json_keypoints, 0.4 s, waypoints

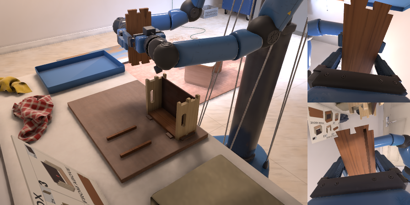R 488 -145 295, 20 98 1, -98 20 0, 89. L 489 -139 333, -20 -98 -1, 98 -20 0, 94. Base. Camera 931 594 617, -47 -68 -56, -82 57 -1
{"right": {"points": [463.7, -262.4, 293.6, 541.4, -155.9, 294.8, 434.2, -133.9, 295.3]}, "left": {"points": [513.0, -21.9, 334.1, 544.5, -150.9, 333.5, 432.9, -127.8, 333.4]}, "base": [0.0, 0.0, 0.000]}

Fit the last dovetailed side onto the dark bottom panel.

{"right": {"points": [463.6, -262.3, 293.8, 536.4, -154.8, 295.2, 438.9, -134.8, 295.6]}, "left": {"points": [512.9, -22.9, 334.7, 524.9, -147.9, 334.1, 452.4, -132.9, 334.0]}, "base": [-0.2, 0.0, 0.000]}
